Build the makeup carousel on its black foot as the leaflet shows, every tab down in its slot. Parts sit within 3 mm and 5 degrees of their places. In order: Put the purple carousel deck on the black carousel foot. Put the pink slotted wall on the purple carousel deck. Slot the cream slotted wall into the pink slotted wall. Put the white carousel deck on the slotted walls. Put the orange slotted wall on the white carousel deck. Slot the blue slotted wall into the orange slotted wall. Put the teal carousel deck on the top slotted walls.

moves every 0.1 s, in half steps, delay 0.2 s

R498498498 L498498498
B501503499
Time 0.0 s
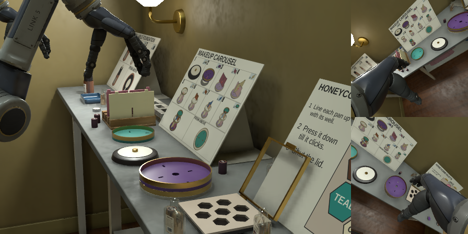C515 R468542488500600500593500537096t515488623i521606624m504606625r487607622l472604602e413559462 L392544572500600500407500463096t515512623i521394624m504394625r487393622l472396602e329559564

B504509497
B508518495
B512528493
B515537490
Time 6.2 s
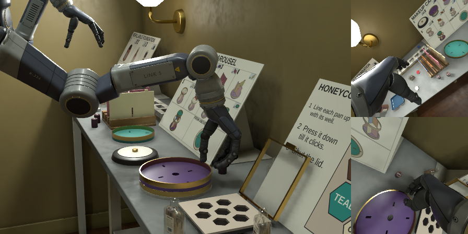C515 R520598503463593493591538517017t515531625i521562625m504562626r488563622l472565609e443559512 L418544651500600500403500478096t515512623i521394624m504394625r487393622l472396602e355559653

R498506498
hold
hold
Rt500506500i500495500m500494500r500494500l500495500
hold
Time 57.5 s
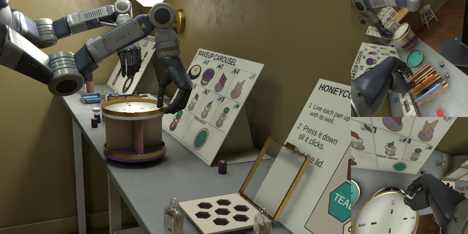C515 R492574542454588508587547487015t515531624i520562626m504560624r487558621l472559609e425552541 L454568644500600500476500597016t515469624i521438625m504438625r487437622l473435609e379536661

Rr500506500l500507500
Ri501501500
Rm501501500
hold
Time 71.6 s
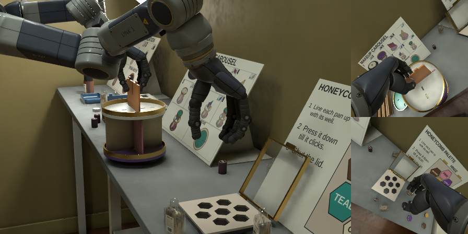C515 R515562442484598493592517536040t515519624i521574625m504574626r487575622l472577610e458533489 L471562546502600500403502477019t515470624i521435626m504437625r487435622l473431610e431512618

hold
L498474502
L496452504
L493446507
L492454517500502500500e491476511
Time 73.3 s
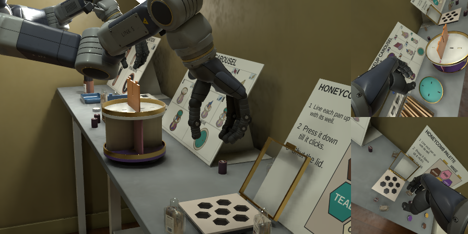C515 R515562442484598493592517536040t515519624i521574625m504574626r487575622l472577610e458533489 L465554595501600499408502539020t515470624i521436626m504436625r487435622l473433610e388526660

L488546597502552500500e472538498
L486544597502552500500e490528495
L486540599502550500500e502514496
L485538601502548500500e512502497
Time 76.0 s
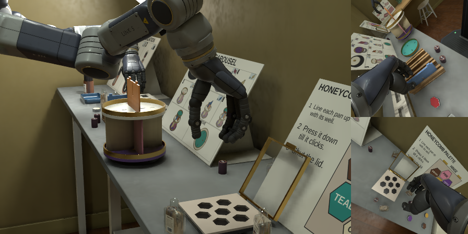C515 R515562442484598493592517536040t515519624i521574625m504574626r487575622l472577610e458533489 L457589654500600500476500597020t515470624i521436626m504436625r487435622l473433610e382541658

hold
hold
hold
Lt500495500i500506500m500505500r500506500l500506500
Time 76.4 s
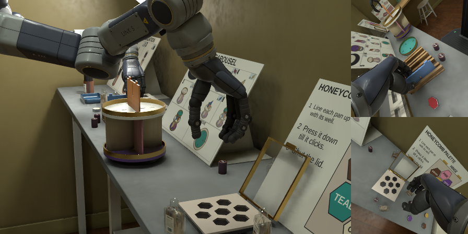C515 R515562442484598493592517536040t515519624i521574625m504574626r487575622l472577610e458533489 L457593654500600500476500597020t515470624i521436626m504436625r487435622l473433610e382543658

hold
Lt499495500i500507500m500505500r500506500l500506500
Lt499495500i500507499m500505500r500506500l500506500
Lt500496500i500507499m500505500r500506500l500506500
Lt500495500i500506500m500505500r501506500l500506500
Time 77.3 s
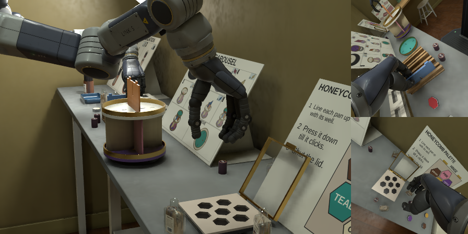C515 R515562442484598493592517536040t515519624i521574625m504574626r487575622l472577610e458533489 L457592654500600500476500597002t515464625i521446626m504447625r488449622l472446610e382543658

Lt501486495i499508497m500502499
Lr501502499
L498494498t501487495i499510496m500503499r501503498l500501500
L498486498t501487496
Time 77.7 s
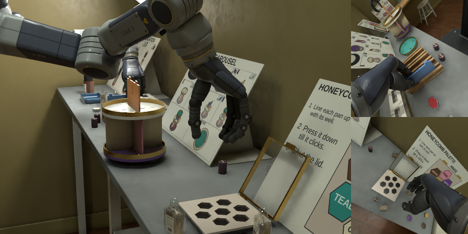C515 R515562442484598493592517536040t515519624i521574625m504574626r487575622l472577610e458533489 L457592654500600500476500597000t515461624i521446626m504447624r487450622l472449610e382543658

L498476498m500502500r500502499
L498466498e505478506
L498462498
L498464500
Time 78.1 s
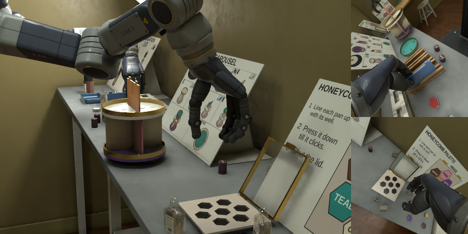C515 R515562442484598493592517536040t515519624i521574625m504574626r487575622l472577610e458533489 L457589654500600500476500597000t515461624i521446626m504448625r488450621l472450610e382542658

L498476500498500500500
L498488498
hold
hold
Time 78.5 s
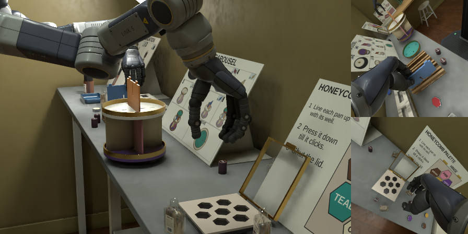C515 R515562442484598493592517536040t515519624i521574625m504574626r487575622l472577610e458533489 L457583654500600500476500597000t515461624i521446626m504448625r487450621l472450610e382539659

hold
L501486486
L505472470
L506458448
L508450430
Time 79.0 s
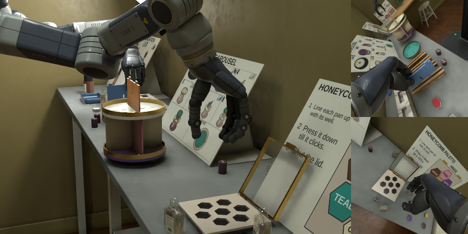C515 R515562442484598493592517536040t515519624i521574625m504574626r487575622l472577610e458533489 L457582653500600500476500597000t515461624i521446626m504448625r487450621l472450610e382539659

L509440420e512484501
L509436418e518474502
L507434416e526476498
L505434416498502502500e528472496
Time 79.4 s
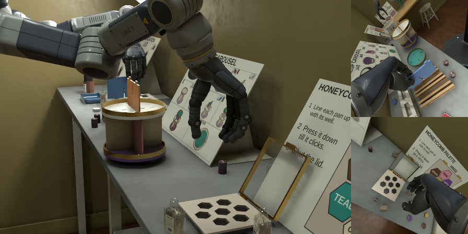C515 R515562442484598493592517536040t515519624i521574625m504574626r487575622l472577610e458533489 L459572639500600500476500597000t515461624i521446626m504448625r487450621l472450610e382537660

L507434418
L511436419
L511440413
L510442409498502500500e544470484
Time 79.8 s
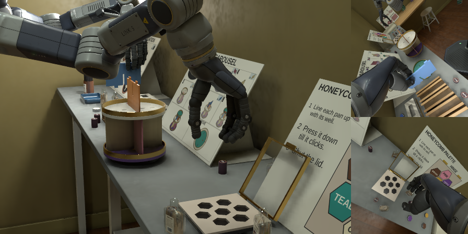C515 R515562442484598493592517536040t515519624i521574625m504574626r487575622l472577610e458533489 L461557621499600500477500597000t515461624i521446626m504448625r487450621l472450610e388530659

L510446407t500487496m501502499e550466478
L512452405e550470474
L512458403e557470467
L514464401498502500500e557470463
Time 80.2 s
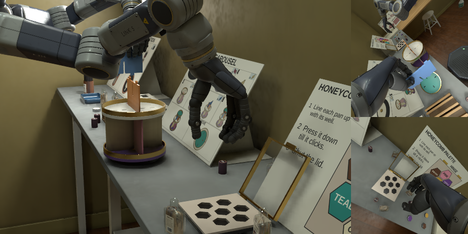C515 R515562442484598493592517536040t515519624i521574625m504574626r487575622l472577610e458533489 L464545601499600499478501597000t515461625i521446626m504448625r487450621l472450610e397524656

L517470399e558474457
L519478399e558476451
L521486399e555478446
L523490400e553482442
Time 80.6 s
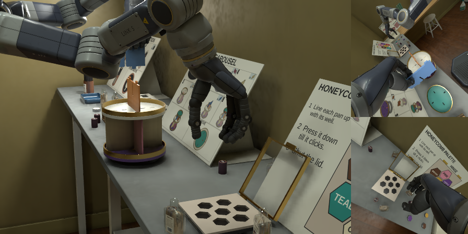C515 R515562442484598493592517536040t515519624i521574625m504574626r487575622l472577610e458533489 L468537580499600499479501598000t515461625i521446626m505448625r487450621l472450610e409517648

L522494408498502500500e551486438
L517498419
L511508439
L508512456
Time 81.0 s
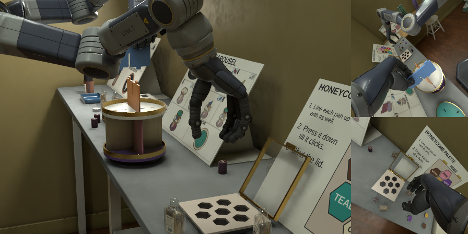C515 R516562442484598493592517536040t515519624i521574625m504574626r487575622l472577610e458533489 L473535558498600498479501598000t515461625i521446626m505448625r487450621l472450610e421512635

L504522480
L500528498
L498520504
hold
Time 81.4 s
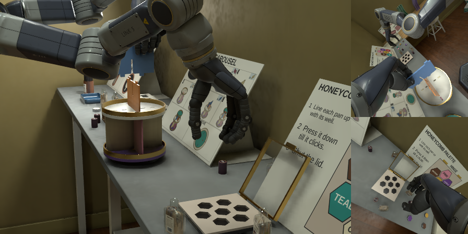C515 R516562442484598493592517536040t515519624i521574625m504574626r487575622l472577610e458533489 L476538547499600498479501598000t515461625i521446626m505448625r487450621l472450610e426513628

hold
Lm500503498
hold
hold
hold
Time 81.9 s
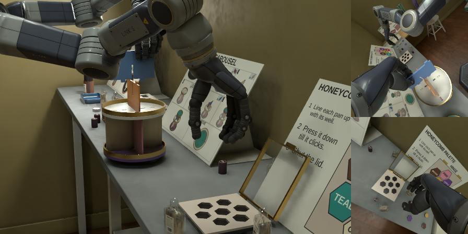C515 R515562442484598493592517536040t515519624i521574625m504574626r487575622l472577610e458533489 L476541547499600498479502598000t515461625i521446626m505448625r487450621l472450610e425515629

L496500504
hold
hold
hold
L500502500502500502500
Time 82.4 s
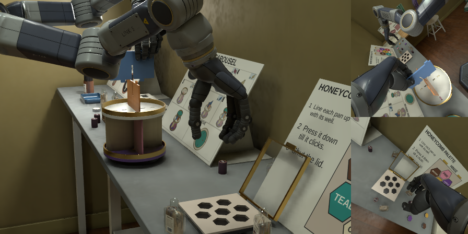C515 R516562442484598493592517536040t515519624i521574625m504574626r487575622l472577610e458533489 L476541548499600498479502598000t515461625i521446626m505448624r487450621l472450610e425516629

L502506500
L500512500500500502500e504500494
L498516500
L498524502500500500500
L498530502
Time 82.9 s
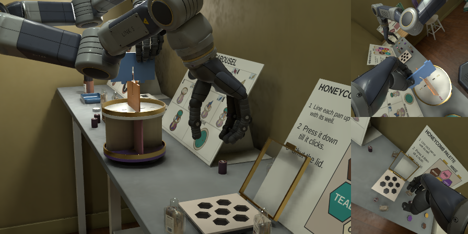C515 R516562442484598493591517536040t515519624i521574625m504574626r487575622l472577610e458533489 L476542548497600499479501598000t515461625i521446626m505448624r487450621l472450610e426515628

L498530502
L498528502
L498518502
hold
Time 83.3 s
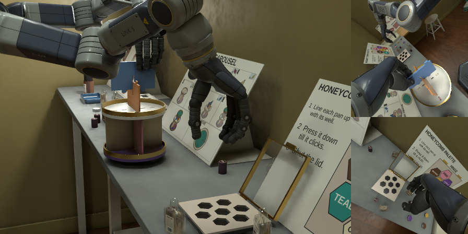C515 R516562442484598493591517536040t515519624i521574625m504574626r487575622l472577610e458533489 L476549548497600499480501598000t515461625i521446626m505448624r487450621l472450610e425519629

hold
hold
L496502500
L496506500
L496510500
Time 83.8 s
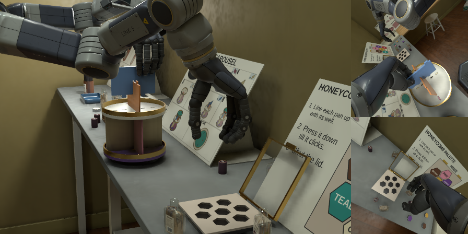C515 R515562442484598493592517536040t515519624i521574625m504574626r487575622l472577610e458533489 L476551548497600499480501598000t515461625i521446626m505448624r487450621l472450610e425521629

L496510500
L496506502
hold
hold
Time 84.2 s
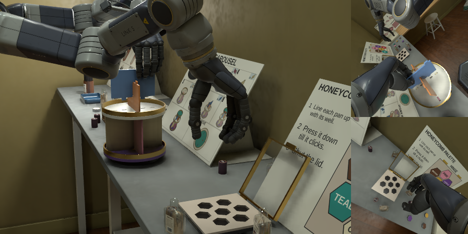C515 R516562442484598493592517536040t515519624i521574625m504574626r487575622l472577610e458533489 L476553547497600499479501598000t515461625i521446626m505448624r487450621l472450610e425522629

hold
L498512502e500502500
L498524502e500508500
L498528502e498514502
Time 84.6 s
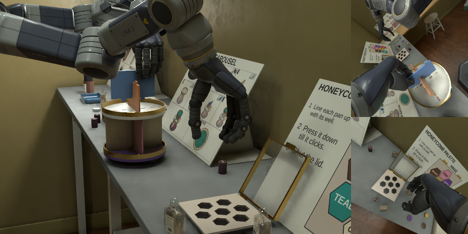C515 R516562442484598493592517536040t515519624i521574625m504574626r487575622l472577610e458533489 L476554547497600499479501598000t515461625i521446626m505448624r487450621l472450610e425522630

L498524502
L498520504
L498514504
L496508502
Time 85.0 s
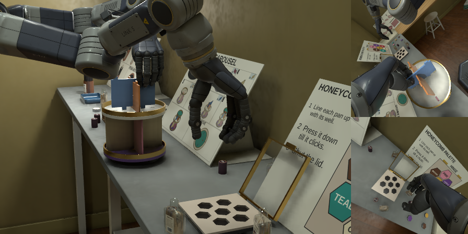C515 R516562442484598493592517536040t515519624i521574625m504574626r487575622l472577610e458533489 L476560547497600499479501598000t515461625i521446626m505448624r487450621l472450610e424524630

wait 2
L498500502
Lt499490497i500507498m500501500
Lt500497499i500502499r500501500
Lt500501500i500499500m500499500r500499500l500499500
Lt500502500i500498500m500498500r500498500l500497500
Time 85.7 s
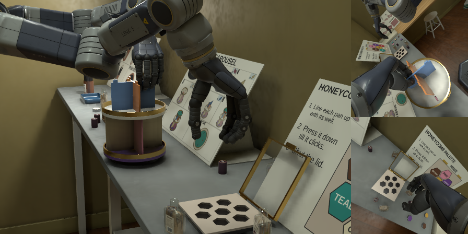C515 R515562442484598493592517536040t515519624i521574625m504574626r487575622l472577610e458533489 L476561548497600499480501598000t515462625i521446626m505448624r487450621l472450610e424526630

Lt500503500i500497500m500496500r500496500l500496500
Lt500504500i500496500m500495500r500495500l500495500
Lt500506499i500493499m500493500r500489500l500488500
Lr500491500
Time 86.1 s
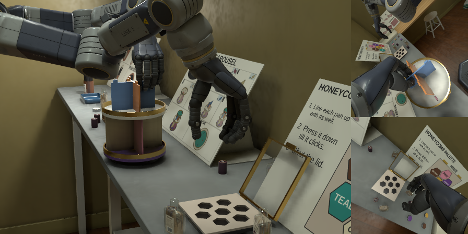C515 R516562442484598493591517536040t515519624i521574625m504574626r487575622l472577610e458533489 L476561548497600499480501598005t515464625i521443626m505445625r487448621l472447610e424526630

Lt500502500i500497500m500496501r500493500
Ll501497500
L498494500
L498476500
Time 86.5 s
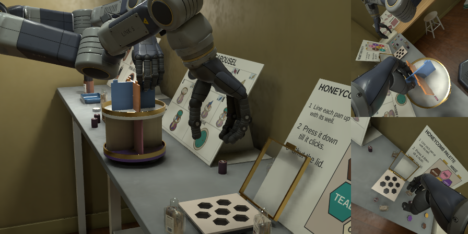C515 R516562442484598493592517536040t515519624i521574625m504574626r487575622l472577610e458533489 L476561548497600499479501598016t515469624i521437625m505438625r487438621l472436610e424526630

L498458500
L497450506502498500500
L499452516502492500500e500468504
L501464540502476502500e484470527
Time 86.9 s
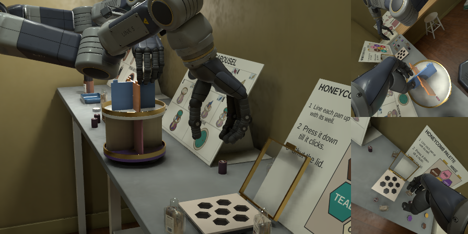C515 R516562442484598493592517536040t515519624i521574625m504574626r487575622l472577610e458533489 L476555548497600499479501598016t515469625i521438626m505438625r487437621l473435610e425524630

L502476566501462506500e470480544
L507486583503450508500e462482549
L508496589503442510500e458480549
L506506589503440510500e454484548
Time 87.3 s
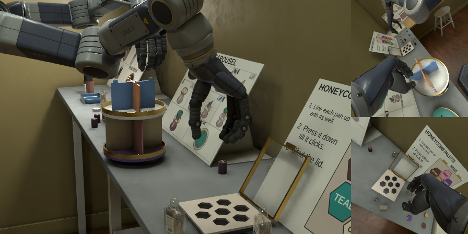C515 R515562442484598494591517536040t515519624i521574625m504574626r487575622l472577610e458533489 L477548558494600500459498591016t515469625i521438626m505438625r487437621l473435610e421517635

L503514585505440508500e454480542
L500528576505440510500
L500538570505440510500
L499546562505440508500
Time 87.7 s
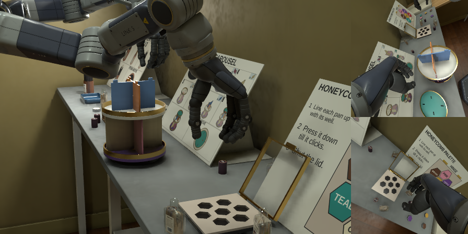C515 R515563442484598493591517536040t515519624i521574625m504574626r487575622l472577610e458533489 L478551577487599498423491564016t515469625i521438626m505438625r487437621l473435610e411513646

L495556556505438508500e479490514
L494562548505438510500e487494509
L496564544505440510500e498500502
L496568542505440510500e502500498
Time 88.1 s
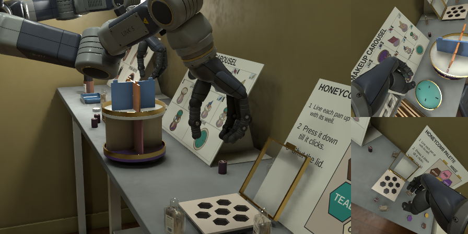C515 R515562442484598493592517536040t515519624i521574625m504574626r487575622l472577610e458533489 L478562590481598494404483522016t515469625i521438626m505438625r487437621l473435610e404511651

L497570540505438508500
L498574542505438508500
L498580544503440510500
L498582542503444508500e521532488
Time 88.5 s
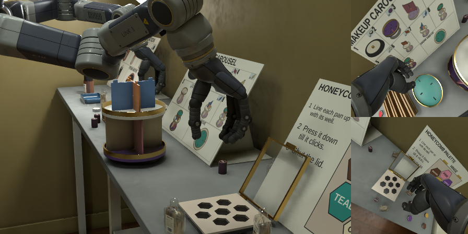C515 R516562442484598493592517536040t515519624i521574625m504574626r487575622l472577610e458533489 L478577599478597488406476477016t515469625i521438626m505438625r487437621l473435610e404512651

L499578538505450506500e521528486
L498562524504466504500e519524486
Re502498500 L497544510502482502500
L498520502
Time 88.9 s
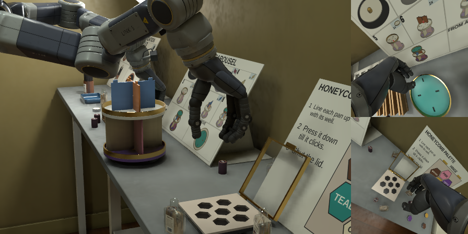C515 R515563442484598493591517536040t515519624i521574625m504574626r487575622l472577610e458533489 L478595607477596482424471442016t515469625i521438626m505438625r487437621l473435610e407518649

hold
L498500500500500500500
hold
L498498500
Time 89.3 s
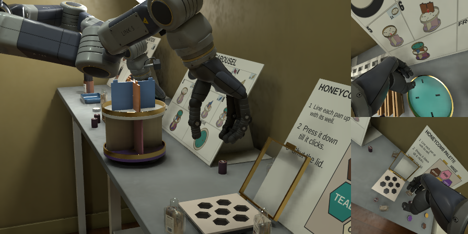C515 R515562442484598493591517536040t515519624i521574625m504574626r487575622l472577610e459532489 L478599608478596481427471438016t515469625i521438626m505438625r487437621l473435610e409520648

L498502500
L496516500
L496532498
L496538498
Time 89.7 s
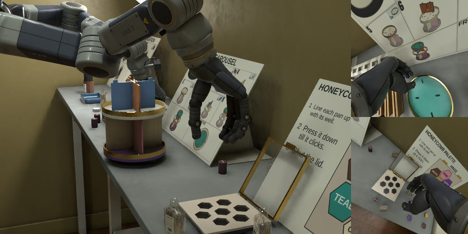C515 R516562442484598493591517536040t515519624i521574625m504574626r487575622l472577610e459532489 L478600608478596481427471438016t515469625i521438626m505438625r487437621l473435610e409521648

L498534500
L498520500
hold
hold
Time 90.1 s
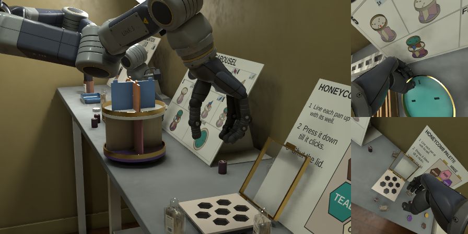C515 R516562442484598493592517536040t515519624i521574625m504574626r487575622l472577610e459532489 L478607607478596481427470438016t515469625i521438626m505438625r487437621l473435610e409525647

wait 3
L498500498
hold
hold
Li500499500
hold
